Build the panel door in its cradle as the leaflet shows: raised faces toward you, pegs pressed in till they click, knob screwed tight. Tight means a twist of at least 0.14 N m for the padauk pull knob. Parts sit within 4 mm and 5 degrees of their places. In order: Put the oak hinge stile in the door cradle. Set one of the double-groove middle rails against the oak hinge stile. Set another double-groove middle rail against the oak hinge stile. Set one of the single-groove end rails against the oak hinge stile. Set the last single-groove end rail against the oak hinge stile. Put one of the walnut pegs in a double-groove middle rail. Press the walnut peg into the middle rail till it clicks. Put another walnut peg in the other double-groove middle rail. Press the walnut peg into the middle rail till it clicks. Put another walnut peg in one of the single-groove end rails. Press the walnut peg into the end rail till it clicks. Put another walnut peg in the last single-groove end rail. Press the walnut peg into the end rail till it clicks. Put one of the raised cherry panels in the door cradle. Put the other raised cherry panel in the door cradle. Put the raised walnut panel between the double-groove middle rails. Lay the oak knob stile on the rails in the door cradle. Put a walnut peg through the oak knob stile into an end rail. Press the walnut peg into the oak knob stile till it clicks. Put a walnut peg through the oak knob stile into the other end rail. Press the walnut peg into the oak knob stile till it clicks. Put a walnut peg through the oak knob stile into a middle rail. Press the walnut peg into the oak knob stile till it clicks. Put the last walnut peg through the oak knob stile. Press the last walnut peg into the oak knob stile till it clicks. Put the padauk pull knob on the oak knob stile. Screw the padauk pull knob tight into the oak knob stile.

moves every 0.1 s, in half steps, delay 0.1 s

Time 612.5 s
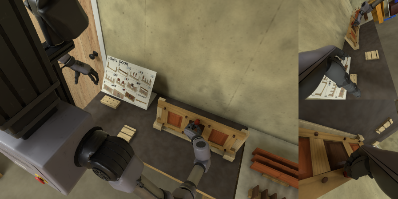C548 R578728412544501590435570531000t523553617i522560624m505562625r488542556l472540551e531698296 L416691456499600500400499492096t515512623i526395624m505394625r484394622l460398603e344687414

Rt494498502i499492498m500490497
Rt494494503i500495499m500492497
R502492500502500502500t493490504i500497499m500495498
R502492500507500516500t493488504i500498499m500496498r500500501
R502494500516500533500t493487505r500500502l500499501
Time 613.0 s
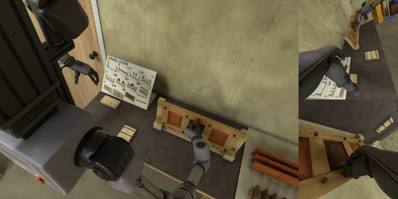C548 R578727412544500590435569532000t523551618i522560625m505561626r488543556l472540551e530698296 L416691456499600500400499492096t515512623i526395624m505394625r484394622l460398603e344687414

R502494502522500541500t493486505i500499500m500497499r500499503l500499502
R500496502523500545500m500497499r500499504l500498503
R502494502522500541500t493488504r500499504l500499504
R504494502518500537500t493488504r500499503
R504494502514500529500i500501500r500499503l500499503
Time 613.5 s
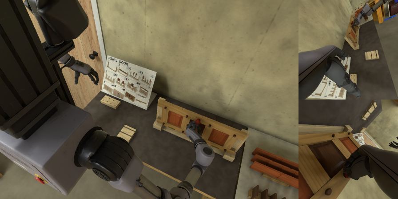C548 R577728412544501590414531542001t522546621i522560625m505563626r488541561l473539555e527701300 L416691455499600500400499492096t515512623i526395624m505394625r484394622l460398603e344687414

R504494504511500521500
R504494504507500512500r500500502l500499502
R506494504506502508500m500497499
Rr500500501
Rt494492502l500500501
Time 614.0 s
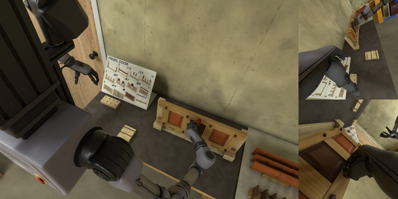C548 R577728411544500590411514544004t521543622i522561625m505563626r489541563l473538557e526703302 L416691455499600500400499492096t515512623i526395624m505394625r484394622l460398603e344687414

Rr500499501
hold
hold
R504496502
R502498502
R502500502
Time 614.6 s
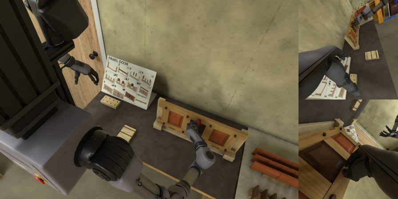C548 R578728412545500590411513544009t520538623i522561625m505563626r489540565l473538558e526703303 L416691455499600500400499492096t515512623i526395624m505394625r484394622l460398603e344687414

R502502502
R504502502
R504502502
R502502502
R502504502
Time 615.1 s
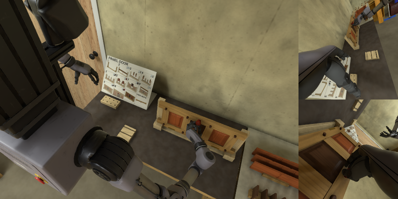C548 R578729412544500590411514544009t520537623i522561625m505563626r489540565l473538558e525703303 L416691455499600500400499492096t515512623i526395624m505394625r484394622l460398603e344687414

R502504502
R502504502t496497501m500498499
Rt496493501i500504500m500502499r500500501
Rt496487501i501511501m500509500l500500501
Rt497483500i501515500m500513499
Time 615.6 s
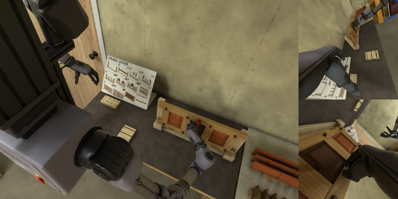C548 R578730412544500590411514544018t517531624i522565625m505565625r489540565l473538559e525703304 L416691456499600500400499492096t515512623i526395624m505394625r484394622l460398603e344687414

Rt497485500m500512500r500500501
Rt499491500
Rt500497500
hold
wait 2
R502494500
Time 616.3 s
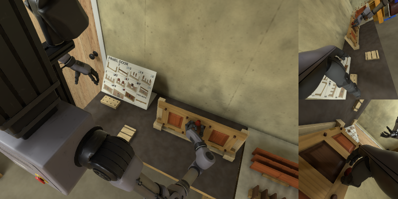C548 R578730412544500590411514544044t515517624i523576625m505577625r489540566l473538559e525703304 L416691456499600500400499492096t515512623i526395624m505394625r484394622l460398603e344687414

R502488498
R502484498
R500486498
hold
hold
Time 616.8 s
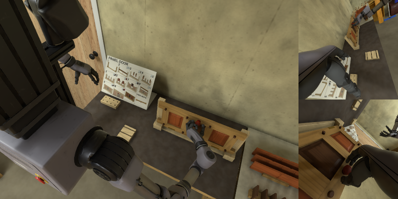C548 R578727412545500590411514544044t515517624i523576625m505577625r489540566l473538559e526702302 L416691456499600500400499492096t515512623i526395624m505394625r484394622l460398603e344687414

R500498500
Rt500504500i500497500m500496500
Rt500508500i499494500m500493500
Rt500511500i499491500m500490500
Rt500512500i499489500m500489500
Rt500501500i500497500m500499500
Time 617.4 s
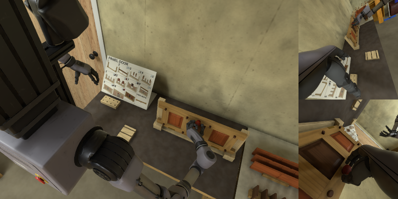C548 R578727412545500590411514544031t515524624i523571625m505570626r489540566l473538559e526702302 L416691456499600500400499492096t515512623i526395624m505394625r484394622l460398603e344687414

Rt501509497i500497499m500495498r500500499l500500499
Rt502524491i499491496m500489494r500500497l500500498
Rt504536484i499484494m500482491l500500497
R500500500502498504500t504533485m500483492r500500497
R500500500507498512500t504533485i499484495m500482492r500500497l500500498
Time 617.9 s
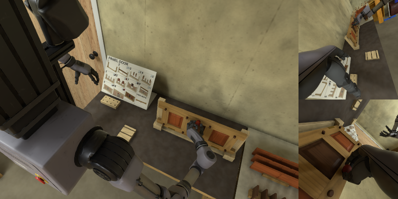C548 R578727412544500590411513544021t515530623i522566624m505566624r489540563l473538557e526702303 L416691456499600500400499492096t515512623i526395624m505394625r484394622l460398603e344687414

R500500502509500519500t504533486l500500498
R500500500511502523500r500500497l500500498
R500500500511500521500r500500497l500500498
R498500500509500519500
R500498502507500514500t508533485m500481492r500501498l500501498
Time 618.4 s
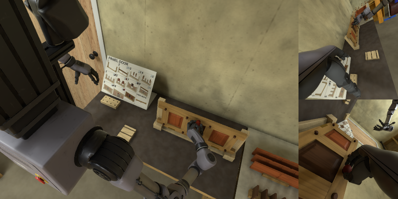C548 R578727412544500590410496544021t512530623i522565624m505567625r489540560l473538554e525703305 L416691456499600500400499492096t515512623i526395624m505394625r484394622l460398603e344687414

hold
R500498500t511533485r500501498l500501498
hold
hold
Rr500502499l500501499
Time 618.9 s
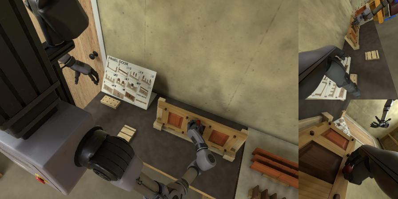C548 R578727412544500590411490544021t511530623i522564624m505567625r488541556l473539552e525704306 L416691456499600500400499492096t515512623i526395624m505394625r484394622l460398603e344687414

hold
hold
Rt512534485l500501500
R500498500
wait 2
Rt506518495i499492498m500490497
Rt499500500i500499500m500499500
Rt500499500i500501500m500501500
R500498500
Rt501500500i500501500m500501500
Ri500501500m500501500
Rt500496500i500504500m500505500
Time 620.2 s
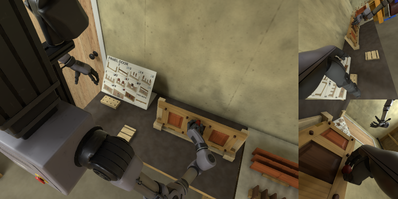C548 R578727412544500590411489544025t512527624i522567625m505568625r488543556l472540551e525704306 L416691456499600500400499492096t515512623i526395624m505394625r484394622l460398603e344687414

Rt502490500i501510500m500508500r500498505l500498504
Rt503488500i501514500m500509500r500497506l501497505
Rt503492500i501509500m500505500r500498508l501498506
Ri500502500r500499506l500499505
hold
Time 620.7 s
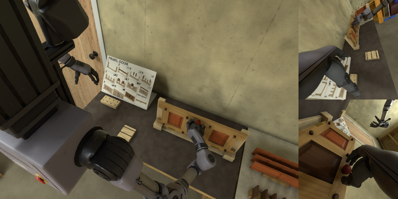C548 R578727412544500590411489544048t515516624i524580625m505578625r489540563l473538556e525704306 L416691456499600500400499492096t515512623i526395624m505394625r484394622l460398603e344687414

R498500498i500497501r500500502l500500502
R494500492
R489500479t500501500
R484500465
R479496451t500497501i500504500m500504500
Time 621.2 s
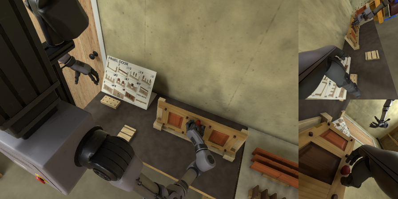C548 R577726410544500590411489544047t515516624i523577626m505578625r489540566l473538559e524704303 L416691456499600500400499492096t515512623i526395624m505394625r484394622l460398603e344687414

R474488438t500493501i501508500m500507500
R468478430500498498500t500490500i501511500m500510500
R466466426t500491500m500508500
R466460426
R468460432
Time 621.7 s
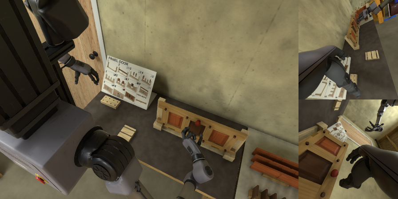C548 R569722393543500590410490543065t515507625i524587626m505587625r489540566l473538559e523698280 L416691456499600500400499492096t515512623i526395624m505394625r484394622l460398603e344687414

R473466446m500501500
R482478465i500501500
R491488483
R496496494
R500500498500500500500
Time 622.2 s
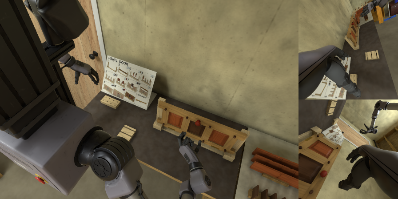C548 R563714380543500590410490543070t515504625i524589626m505589625r489540566l473538559e527683263 L416691456499600500400499492096t515512623i526395624m505394625r484394622l460398603e344687414

hold
hold
hold
hold
hold
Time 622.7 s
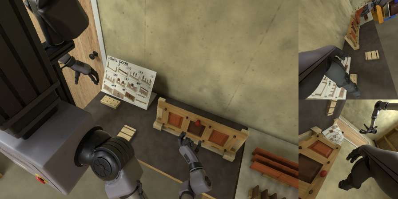C548 R563714380543500590410490543070t515504625i524589626m505589625r489540566l473538559e527683263 L416691456499600500400499492096t515512623i526395624m505394625r484394622l460398603e344687414

hold
hold
hold
hold
hold
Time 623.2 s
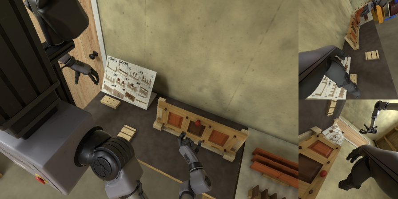C548 R563714380543500590410490543070t515504625i524589626m505589625r489540566l473538559e527683263 L416691456499600500400499492096t515512623i526395624m505394625r484394622l460398603e344687414

done
